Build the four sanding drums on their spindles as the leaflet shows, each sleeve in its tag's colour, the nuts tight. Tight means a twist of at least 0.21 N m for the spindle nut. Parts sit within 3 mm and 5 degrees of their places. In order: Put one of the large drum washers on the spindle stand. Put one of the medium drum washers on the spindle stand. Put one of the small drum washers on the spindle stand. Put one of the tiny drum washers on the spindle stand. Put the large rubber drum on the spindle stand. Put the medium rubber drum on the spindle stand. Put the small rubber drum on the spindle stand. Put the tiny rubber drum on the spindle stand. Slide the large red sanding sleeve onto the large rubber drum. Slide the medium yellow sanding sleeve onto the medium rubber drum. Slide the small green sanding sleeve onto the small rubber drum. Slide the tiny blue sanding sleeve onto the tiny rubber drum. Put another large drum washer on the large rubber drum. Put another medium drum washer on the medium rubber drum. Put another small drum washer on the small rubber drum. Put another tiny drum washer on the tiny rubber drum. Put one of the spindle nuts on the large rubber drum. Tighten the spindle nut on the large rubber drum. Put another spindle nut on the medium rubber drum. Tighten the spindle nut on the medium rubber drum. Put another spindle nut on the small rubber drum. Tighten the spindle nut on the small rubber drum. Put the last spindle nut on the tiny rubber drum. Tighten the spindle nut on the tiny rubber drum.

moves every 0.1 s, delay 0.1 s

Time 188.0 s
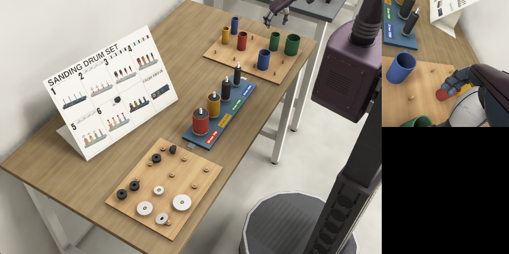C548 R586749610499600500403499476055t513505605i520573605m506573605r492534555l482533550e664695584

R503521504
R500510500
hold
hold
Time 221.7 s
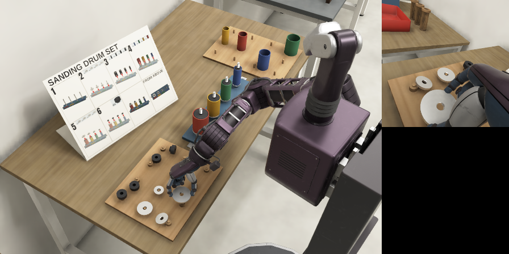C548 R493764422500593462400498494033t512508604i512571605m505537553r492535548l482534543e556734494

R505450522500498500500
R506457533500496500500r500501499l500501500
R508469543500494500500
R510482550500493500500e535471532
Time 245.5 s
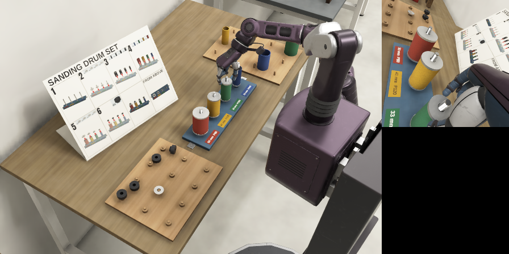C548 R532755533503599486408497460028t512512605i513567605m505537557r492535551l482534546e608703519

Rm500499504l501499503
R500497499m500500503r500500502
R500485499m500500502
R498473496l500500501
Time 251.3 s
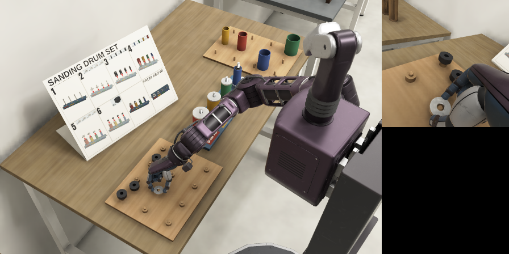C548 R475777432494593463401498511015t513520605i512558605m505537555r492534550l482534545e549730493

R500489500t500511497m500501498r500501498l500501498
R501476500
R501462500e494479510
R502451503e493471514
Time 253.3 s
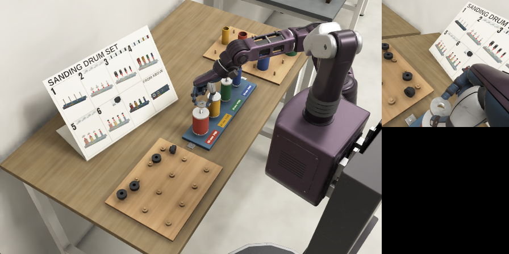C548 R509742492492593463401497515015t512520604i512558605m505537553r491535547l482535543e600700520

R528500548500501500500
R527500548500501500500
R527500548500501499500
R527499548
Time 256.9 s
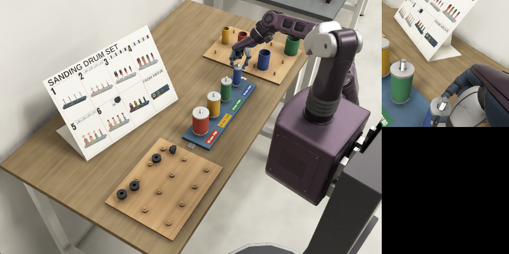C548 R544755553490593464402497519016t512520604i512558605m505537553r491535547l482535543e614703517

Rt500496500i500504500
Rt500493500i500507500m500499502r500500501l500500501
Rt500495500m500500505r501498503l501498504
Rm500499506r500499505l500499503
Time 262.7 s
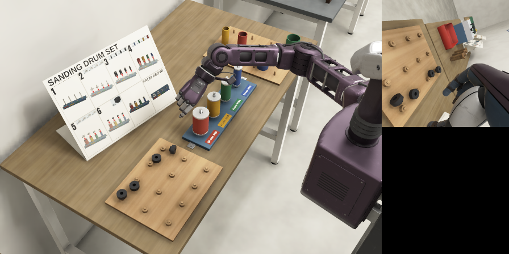C548 R494738479457590512462494408028t513511604i513567606m505537562r492534555l482534549e585704498

R482525483505492503500e481510488
R481540483502497501500e482517485
R487550487e488524485
R494550493e495526487
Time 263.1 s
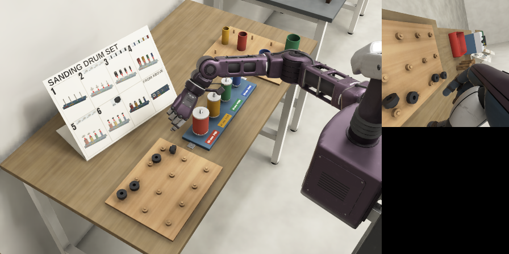C548 R487747472452587513475500403028t513511604i513567606m505537562r492534555l482534549e577709493

R499541498e499522490
R501529499e500515493
R501515498
hold
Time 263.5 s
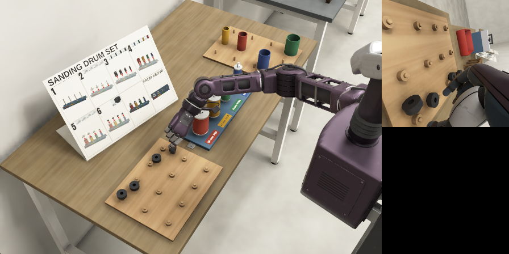C548 R485765471452587513475500403028t513511604i513567606m505537562r492534555l482534549e575718489

R500500499
hold
R500499499
R500503499
R501509499
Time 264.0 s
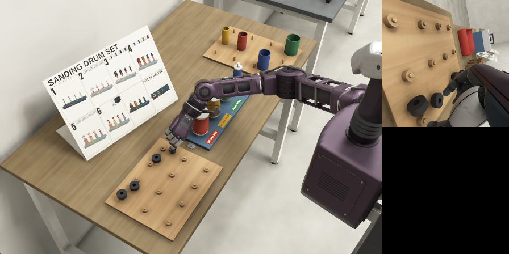C548 R485766471452587513475500403028t513511604i513567606m505537562r492534555l482534549e575718489

R501515499
R500517499
R500517499
R500516498
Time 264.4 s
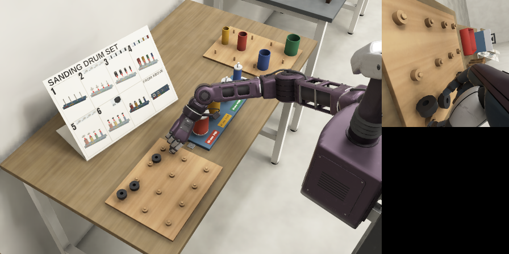C548 R486771471452587513474500403028t513511604i513567606m505537562r492534555l482534549e575721487

R500512498
R500505499
hold
hold
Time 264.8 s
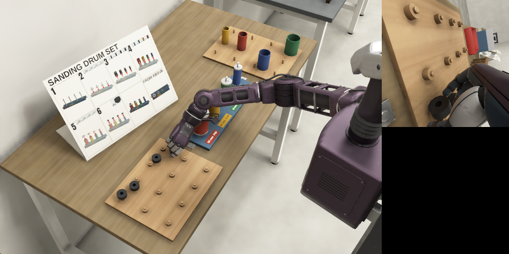C548 R486776471452587513475500403028t513511604i513567606m505537562r492534555l482534549e575724485

hold
R499500498500500499500
R498501497500500497500
hold
hold
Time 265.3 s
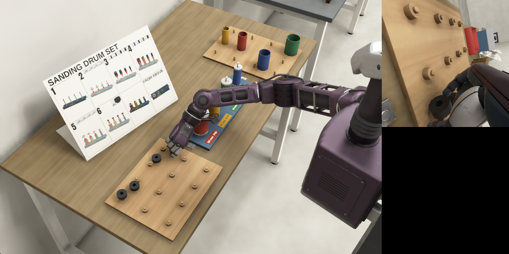C548 R485776471453587513474500403028t513511604i513567606m505537562r492534555l482534549e574723485

R500499499500500500500
hold
hold
Rt500505500i500495500l501499501
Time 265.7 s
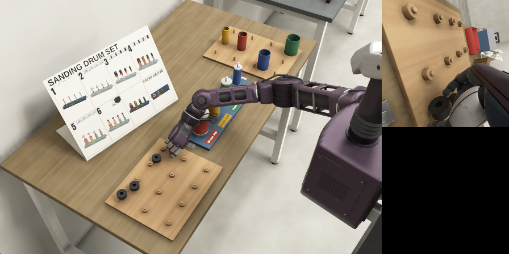C548 R485777471454588512475500403028t513511604i513567606m505537562r492534555l482534549e573723484

hold
Rt500505500i500495500
Rt500504500i500494500
Rt500504500
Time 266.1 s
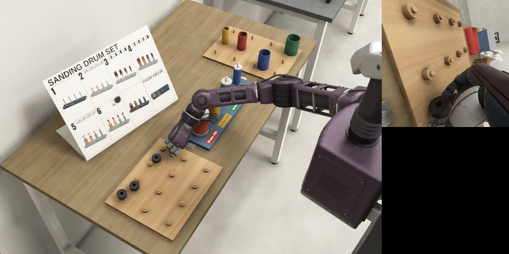C548 R485776471454588512475500403021t513516604i513562606m505537562r492533555l482533550e573723484

hold
Rt500499500
Rt501508498i501489497m500500499r500500499l500500499
Rt501517496i502481494m500500497r500500498l500500498
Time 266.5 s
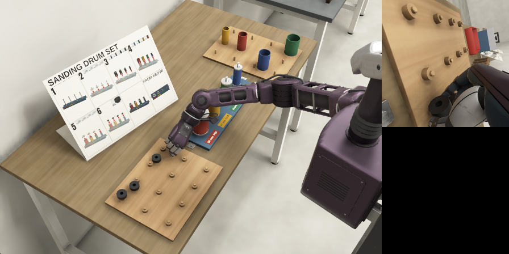C548 R485776471454588512475500403018t513517604i513559606m505537562r492533555l482533550e573723484

Rt502524493i503477491r500500497
R500495498i503478492m500500497l501500498
R500488498t502524493i504478492m500500497r500500498l501500498
R500475499r500500498
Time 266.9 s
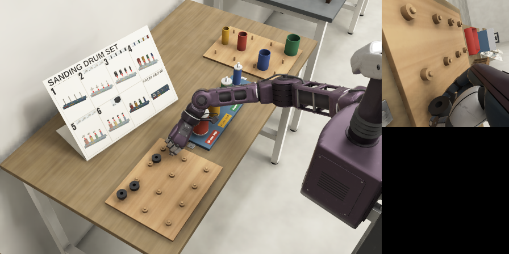C548 R485775471454588512475500403016t513518604i512556605m505537559r492533553l482533548e573723484

R501460500m500500497r500500498l500500498
R503449501e506473517
R506444505t502522494i503479493m500500498r500500498l500500498e507470518
R509450507498501499500t502521494i503480493m500500498r500500498e508472516
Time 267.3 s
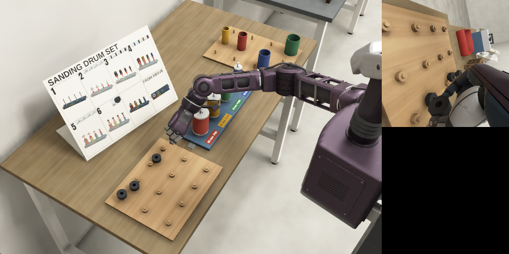C548 R486759472454588513474501403015t513519604i513556605m505537555r492533551l482533546e575716489

R509461508494504497500t502520494i502481493m500500498l500501498e508481511
R508475507491507494500t501518495i501482494m500501498r500501498
R505485506488509492500i501483494
R503492504487511492500t502517496i503484495l500501499
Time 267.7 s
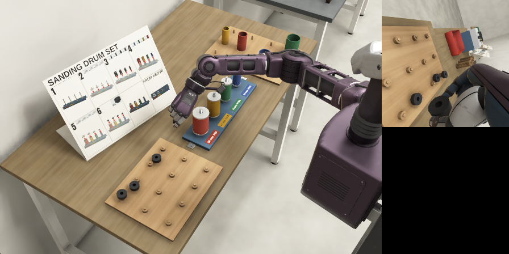C548 R490745475459591508468494406016t512519604i513556605m505538553r492534548l482534544e578708494

R502494504486511492500t502516496i503485496r500501499
R503495504486511491500t502515497i502486496
R504495505486511491500t502516496r499501500l500501500
R504495505486511492500t502517496i501483495r499501500
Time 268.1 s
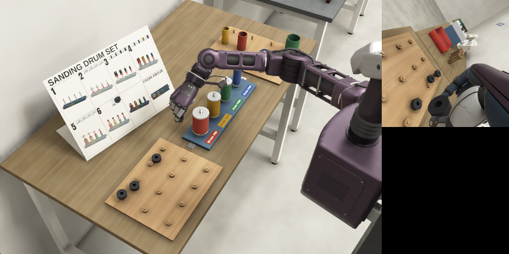C548 R491743477471595495452480414016t513519604i514557605m505538553r492535547l482535543e578707494

R505496506486512492500
R505497506487512491500
R506497506487511491500
R506497507486511491500t501514497i503486496r500501499
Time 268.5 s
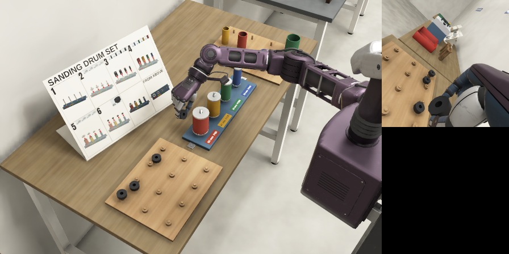C548 R493741479480596480436472428016t513519604i512557605m505538553r491535547l482535543e579708495

R506499507486511492500t500513497i502487496
R507500508486511492500t501512498i502488497
R507500508487511492500e508500504
R508500508487511491500t501514496i502487496
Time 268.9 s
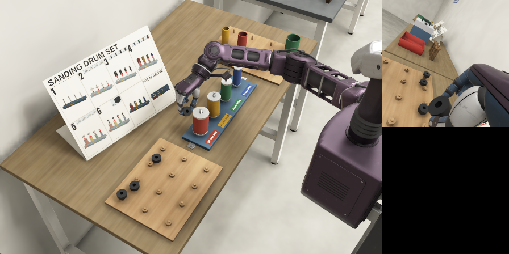C548 R496741482487592464423467445017t513518605i513557605m505538553r491536547l482535543e581709495

R508500508487512491500
R508500508486511492500t501513497i502488497
R508500508486511492500t501516496i502485495
R507500507486511491500t502522494i503479493
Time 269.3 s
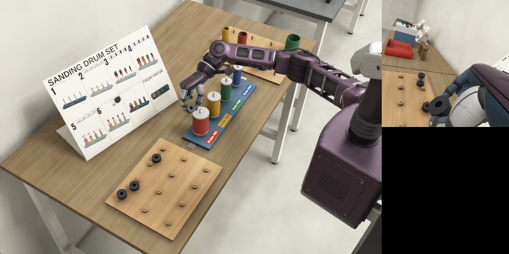C548 R499741486490585448412468465016t513518604i513557605m505538553r491536547l482535543e585710497

R507501507486512491500t502524493i503478492
R506501507486512492500t502525493i503477492
R506501505487511492500t502524493
R506501505487511492500t502522493i504478492
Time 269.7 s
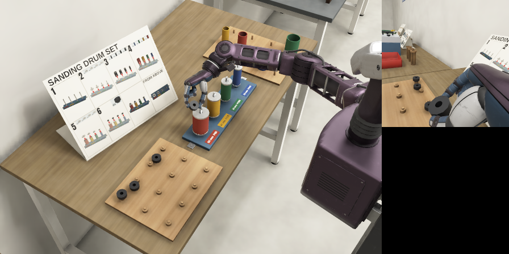C548 R502741489490574434404475486016t513519604i512557605m505538553r491536547l482535543e589712498

R505501504486511491500t501517495i503483494
R504501504486511491500t501513497i502487496
R504502503487511491500t501510498i501490497
R505502503487511492500e512500503
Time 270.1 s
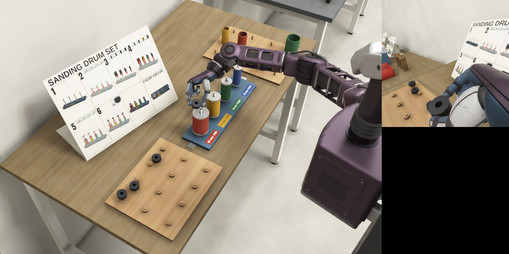C548 R504741491487562422401486505016t512519604i512557605m505538553r491536547l482535543e592714498

R506501504487511493500t501512497i502488497
R508503507490508494500t502517496i502484496
R511508509495504497500t502523494i503479493
R510509509t502524493i503477492
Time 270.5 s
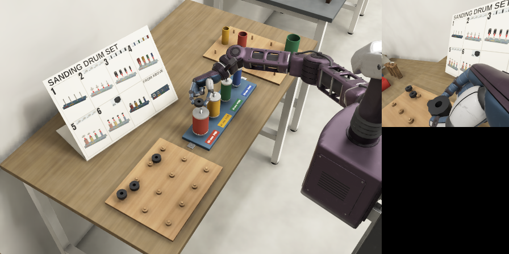C548 R507742493482550415402497519016t512519604i513557606m505538553r491536547l482535543e597714499

Rt502521494i503479493
Rt502518495i502482494
R500499498t502514497i502485496
Rt502512497i500487496
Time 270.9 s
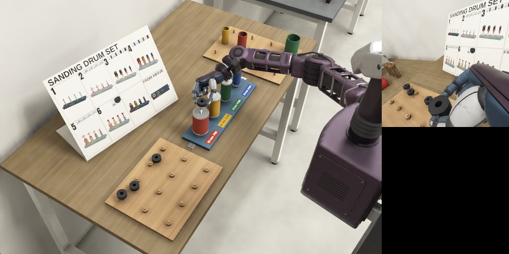C548 R509744495482550415402497520016t512519604i514557606m505538553r491536547l482535543e598715499

R500500499500500499500t502511498i501489497
R499504498499500497500t501509498i501491498
R498508497498500496500t500508498
R498509497498500497500t500509498r500500501
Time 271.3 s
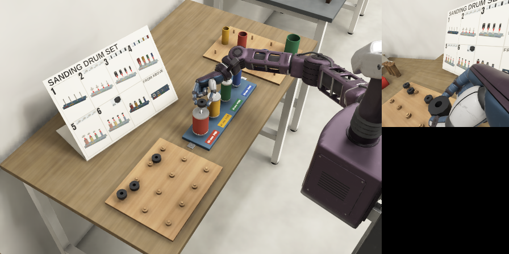C548 R508745495483549415402500519017t513518604i513557606m505538553r491536547l482535543e598715499

R499507498499500498500t500511497i501489497
R500506499t501515497i502486496
R500505499t502517496i503484495
R500504498t502519495i503482494r500500499
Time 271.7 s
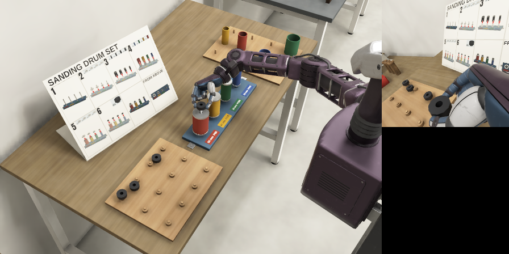C548 R508748495484548414402502520016t513519604i513557605m505538553r491536548l482535543e596716498

hold
Rt501518495
R501499499
hold
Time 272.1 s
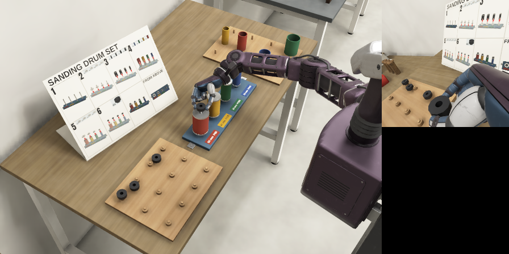C548 R508749495484548414402502519016t513519604i512557605m505538553r491536547l482535543e596717498

Rt502516496i503483495
hold
R500503499
R500507499
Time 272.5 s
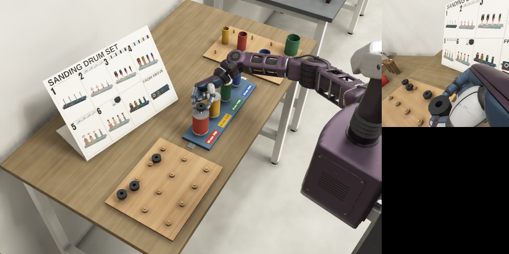C548 R508749495484549414402502519016t513519604i513557606m505538553r491536547l482535543e596717498

R500506498
hold
hold
R501499499
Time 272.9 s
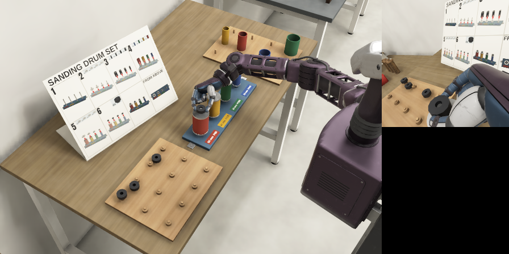C548 R508752495484549414402502520016t512519604i513557606m505538553r491536547l482535543e595718497

hold
Rt501508498i501491498
Rt500499500i500499500
Rt500498500i500502500
Rt500496500i500504500
Rt500491500i500510499m500499502r500500501l500500501
Rt500493500i499510499m500499506r500497503l501498504
Rt500496500i499506499m500498506r500498505l500499503
